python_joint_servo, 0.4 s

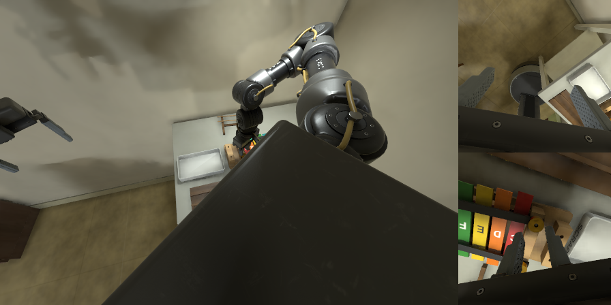R joints 89 68 -119 137 -69 -22 160, 300 -390 108, 0 0 -100, 8 100 0, 31. L joints 116 6 -109 72 -84 30 153, 589 102 373, 0 0 -100, 0 -100 0, 110. Torso joints 791. Base. Head -49 57. Camera 96 -53 693, 36 -41 -84, -75 -66 0
right.servo_j([1.548, 1.181, -2.077, 2.396, -1.200, -0.388, 2.795])
right.gripper.move(0.031)
left.servo_j([2.031, 0.107, -1.903, 1.251, -1.460, 0.520, 2.667])
left.gripper.move(0.110)
torso.move(0.791)
base.move(0.000, 0.000, 0.000)
head.move(-0.851, 1.001)

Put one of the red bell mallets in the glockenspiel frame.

right.servo_j([1.634, 1.255, -2.080, 2.332, -1.178, -0.310, 2.258])
right.gripper.move(0.018)
left.servo_j([2.035, 0.105, -1.904, 1.246, -1.464, 0.525, 2.662])
torso.move(0.789)
head.move(-0.849, 1.001)
